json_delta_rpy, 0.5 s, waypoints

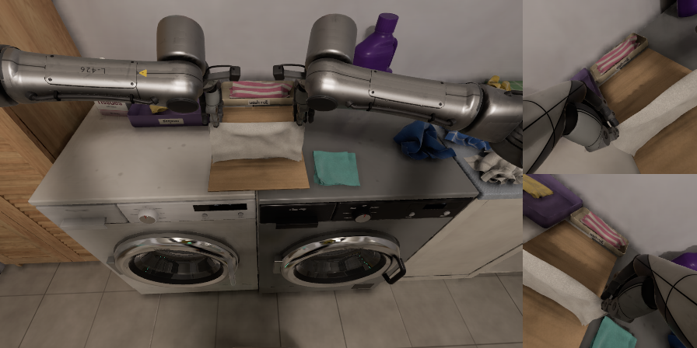R 655 -99 154, -10 0 -99, 99 1 -10, 0, tips 19 50 133, 25 64 136, 6 61 134, -11 58 131. L 652 117 152, -11 0 -99, -99 0 11, 0, tips 18 -47 132, 25 -62 135, 6 -62 136, -11 -57 131. Base. Head 0 49. Camera 135 0 547, 66 0 -76, 0 -100 0

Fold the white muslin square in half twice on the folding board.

{"right": {"position": {"x": -62.4, "y": 1.3, "z": -2.1}, "thumb": {"thumb_x": 1.0, "thumb_y": 12.7, "thumb_z": -5.2}, "index": {"index_x": -2.0, "index_y": -13.0, "index_z": -4.2}, "middle": {"middle_x": 0.0, "middle_y": -4.0, "middle_z": -1.2}, "ring": {"ring_x": 0.0, "ring_y": -0.8, "ring_z": 0.0}}, "left": {"position": {"x": -62.9, "y": 0.3, "z": -1.4}, "thumb": {"thumb_x": 1.1, "thumb_y": -13.2, "thumb_z": -5.3}, "index": {"index_x": -1.5, "index_y": 10.8, "index_z": -4.0}, "middle": {"middle_x": -0.2, "middle_y": 5.9, "middle_z": -2.6}, "ring": {"ring_x": 0.0, "ring_y": -0.9, "ring_z": 0.0}}, "base": {"forward": 0.1, "left": -0.6, "turn_left": 0.0}}
